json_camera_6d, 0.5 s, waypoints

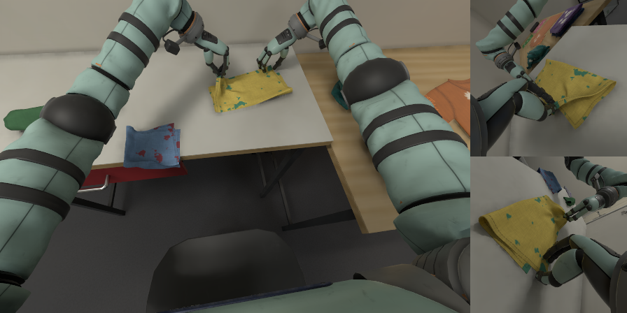R 115 -295 572, -10 32 94, -95 24 -19, 26, tips 12 21 104, 18 58 105, 4 60 105. L -49 -243 504, -2 43 90, -98 15 -9, 0, tips 14 -41 102, 18 -48 106, 2 -39 102. Base. Head -8 50. Camera 1244, 3 -44 -90
{"right": {"position": [0.115, -0.295, 0.572], "rotation": [0.290, 0.916, -0.279, -0.952, 0.245, -0.186], "gripper": 0.026, "thumb": [0.012, 0.021, 0.104], "index": [0.018, 0.058, 0.105], "middle": [0.004, 0.060, 0.105]}, "left": {"position": [-0.049, -0.243, 0.504], "rotation": [0.175, 0.888, -0.425, -0.984, 0.150, -0.092], "gripper": 0.000, "thumb": [0.014, -0.041, 0.102], "index": [0.018, -0.048, 0.106], "middle": [0.002, -0.039, 0.102]}, "base": [0.000, 0.000, 0.000], "head": [-0.139, 0.872]}

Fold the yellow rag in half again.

{"right": {"position": [0.115, -0.293, 0.576], "rotation": [0.290, 0.915, -0.281, -0.951, 0.245, -0.187], "gripper": 0.000, "thumb": [0.015, 0.043, 0.098], "index": [0.017, 0.043, 0.101], "middle": [0.004, 0.050, 0.103]}, "left": {"position": [-0.049, -0.243, 0.505], "rotation": [0.175, 0.888, -0.425, -0.984, 0.150, -0.092], "gripper": 0.000, "thumb": [0.018, -0.066, 0.086], "index": [0.016, -0.023, 0.093], "middle": [0.004, -0.034, 0.099]}, "base": [0.000, 0.000, 0.000], "head": [-0.139, 0.872]}
